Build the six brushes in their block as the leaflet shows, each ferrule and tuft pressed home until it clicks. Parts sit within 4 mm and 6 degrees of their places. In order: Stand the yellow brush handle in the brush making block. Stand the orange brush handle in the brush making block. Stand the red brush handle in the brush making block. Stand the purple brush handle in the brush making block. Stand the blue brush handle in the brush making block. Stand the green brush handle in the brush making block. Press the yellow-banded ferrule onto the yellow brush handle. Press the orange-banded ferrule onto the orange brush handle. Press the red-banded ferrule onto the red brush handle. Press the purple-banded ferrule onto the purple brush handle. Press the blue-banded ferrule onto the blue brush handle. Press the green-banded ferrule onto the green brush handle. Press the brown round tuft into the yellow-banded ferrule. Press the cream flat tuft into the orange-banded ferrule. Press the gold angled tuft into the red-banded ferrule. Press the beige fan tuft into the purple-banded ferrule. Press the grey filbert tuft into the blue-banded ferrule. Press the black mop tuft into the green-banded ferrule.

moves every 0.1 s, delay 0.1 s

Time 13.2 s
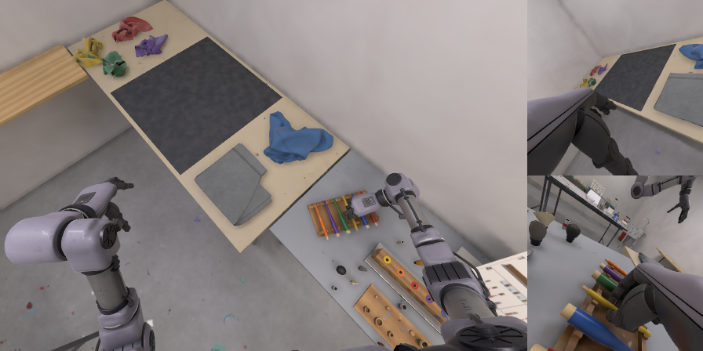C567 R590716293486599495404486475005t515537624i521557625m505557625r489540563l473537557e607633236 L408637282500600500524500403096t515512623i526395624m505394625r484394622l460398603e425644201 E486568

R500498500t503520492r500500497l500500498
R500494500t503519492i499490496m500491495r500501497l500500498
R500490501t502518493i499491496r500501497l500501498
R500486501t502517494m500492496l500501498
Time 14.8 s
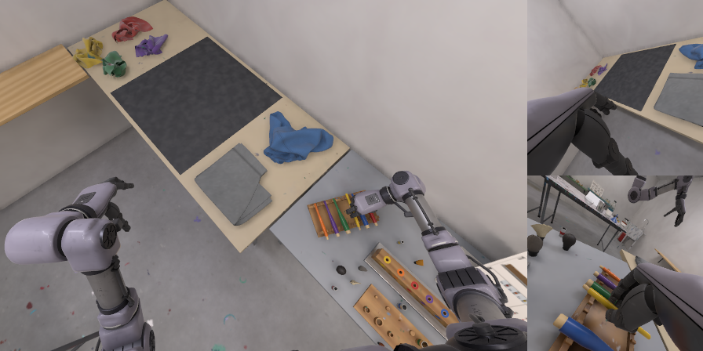C567 R590708293486599495404486475005t516537624i521557625m505556625r489538558l472540551e613630233 L408637282500600500524500403096t515512623i526395624m505394625r484394622l460398603e425644201 E486568

hold
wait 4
R500496499500495495500
R500493499501490490500
R501495499501488488500
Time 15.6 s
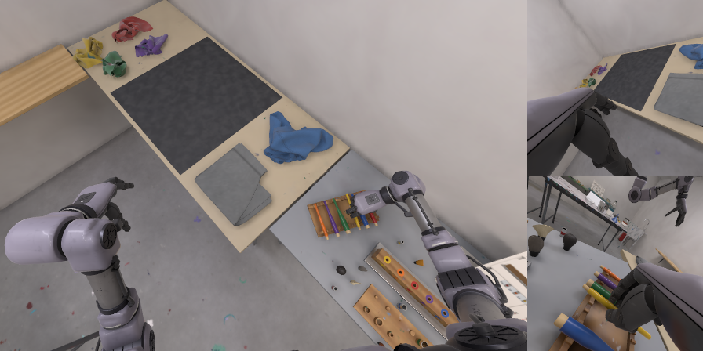C567 R590707293489599495405488472005t516537624i521557625m505556625r489538558l472540551e613630232 L408637282500600500524500403096t515512623i526395624m505394625r484394622l460398603e425644201 E486568

R502499497501487487500
R503501496501486486500
R503501495501486486500
R503501495501486486500
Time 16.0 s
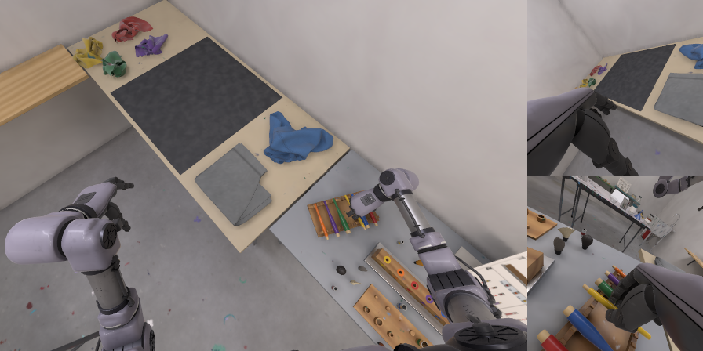C567 R592706292508600497411506455005t516537624i521557625m505556625r489538558l472540551e608634231 L408637282500600500524500403096t515512623i526395624m505394625r484394622l460398603e425644201 E486568

R503501494501486486500
R503501493500486486500
R503500492500486485500
R502499491501486485500
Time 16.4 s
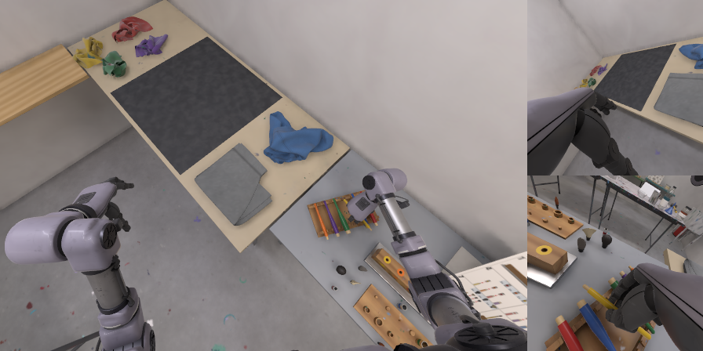C567 R594706290528596502425523438005t516537624i521557625m505556625r489538558l472540551e599639229 L408637282500600500524500403096t515512623i526395624m505394625r484394622l460398603e425644201 E486568

R502497491501486486500
R503496490501486486500
R503494490501486486500
R502494489501486486500
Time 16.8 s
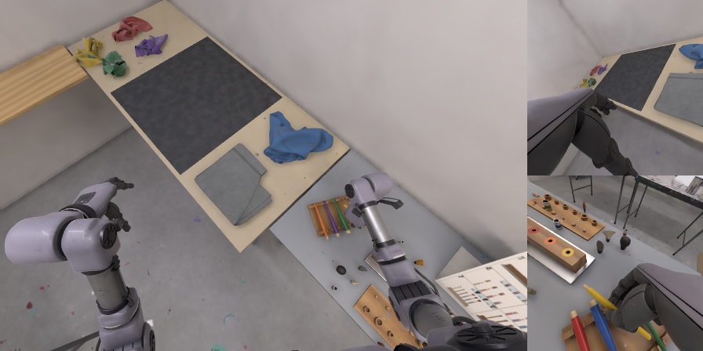C567 R596705286545589511445537426005t516537624i521557625m505556625r489538558l472540551e589644224 L408637282500600500524500403096t515512623i526395624m505394625r484394622l460398603e425644201 E486568

R502493489500486485500
R502491489500486485500
R502490488501486485500
R502488488501486486500
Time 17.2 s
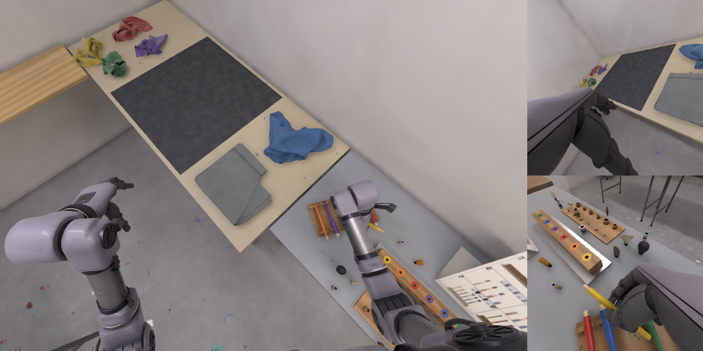C567 R598701282559578522469547417005t516537624i521557625m505556625r489538558l472540551e578647216 L408637282500600500524500403096t515512623i526395624m505394625r484394622l460398603e425644201 E486568

R502487487501486486500
R501486488501486486500
R501485488501486485500
R501485487501486485500
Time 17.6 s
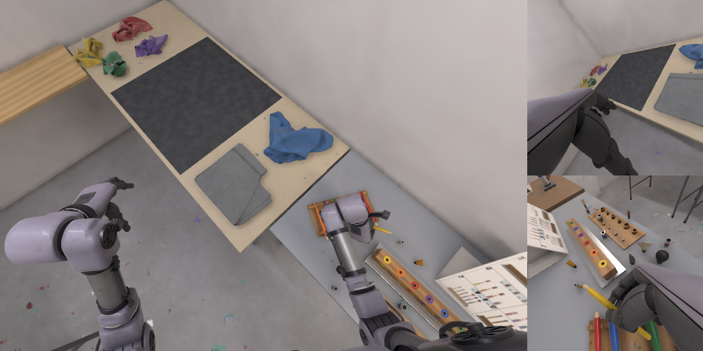C567 R599695278567565536496552414005t516537624i521557625m505556625r489538558l472540551e570648206 L408637282500600500524500403096t515512623i526395624m505394625r484394622l460398603e425644201 E486568

R501485487501486486500
R501485487501486486500
R501486488502486486500
R501489488502486486500
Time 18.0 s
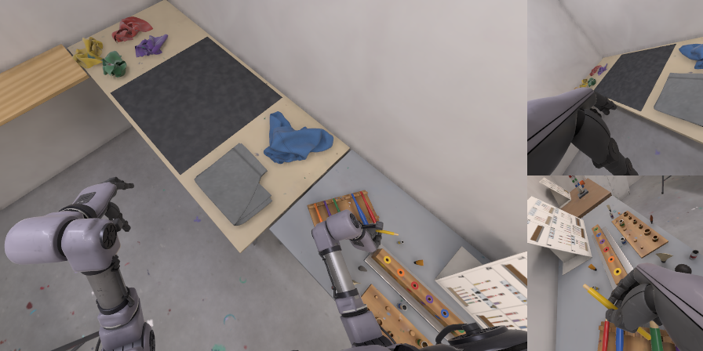C567 R599688273570551551523551417005t516537624i521557625m505556625r489538558l472540551e563646194 L408637282500600500524500403096t515512623i526395624m505394625r484394622l460398603e425644201 E486568

R501492489501487486500
R501499491501488487500
R500506495501490489500
R500506497501493494500
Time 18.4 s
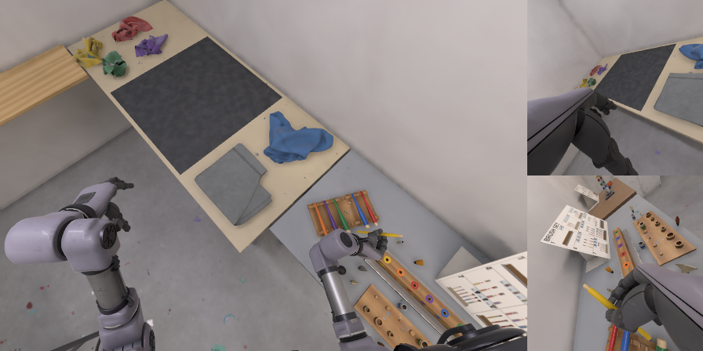C567 R600684270567537564547545425005t516537624i521557625m505556625r489538558l472540551e560642183 L408637282500600500524500403096t515512623i526395624m505394625r484394622l460398603e425644201 E486568

R500503499
hold
R500500501500500500500
B499499500
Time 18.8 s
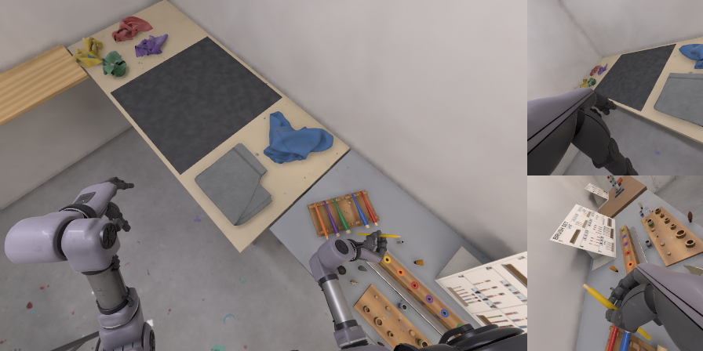C567 R599686269565532569554543428005t516537624i521557625m505556625r489538558l472540551e561641180 L408637282500600500524500403096t515512623i526395624m505394625r484394622l460398603e425644201 E486568

B492495499
B481488498
B472482497
B473482497
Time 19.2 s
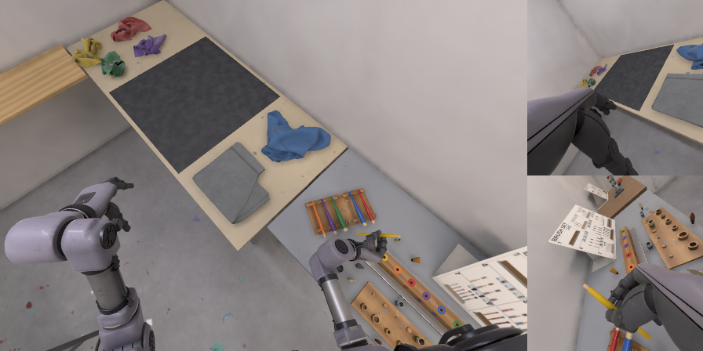C568 R601689271565532569555543428005t516537624i521557625m505556625r489538558l472540551e562644183 L410639283500600500524500403096t515512623i526395624m505394625r484394622l460398603e426646203 E486568

B484489499
hold
hold
hold
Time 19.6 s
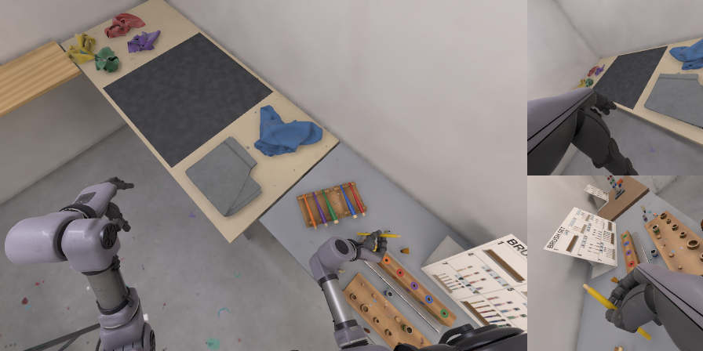C568 R599690272566532568554543428005t516537624i521557625m505556625r489538558l472540551e559645183 L407641287500600500523500403096t515512623i526395624m505394625r484394622l460398603e424648205 E486568

hold
R501500499
hold
hold
